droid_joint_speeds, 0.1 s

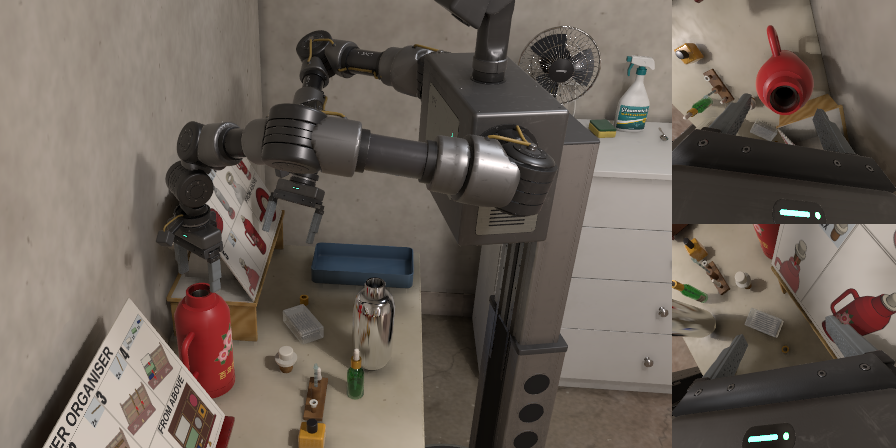R joints 87 54 -117 132 -31 -28 -87, 430 -194 1066, 33 47 -82, 82 -57 0, 110. L joints 103 -4 -126 60 -64 29 -162, 628 63 1130, 0 0 -100, 66 -75 0, 87. Torso joints 929. Base. Camera 525 1297 1955, -12 -86 -50, -99 13 1

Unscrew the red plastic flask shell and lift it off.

[0.00, 0.01, 0.00, 0.00, 0.01, 0.00, -0.01, 0.00, -0.01, -0.02, -0.01, -0.04, -0.01, 0.03, 0.02, 0.19, 0.000, 0.000, 0.000, 0.00]
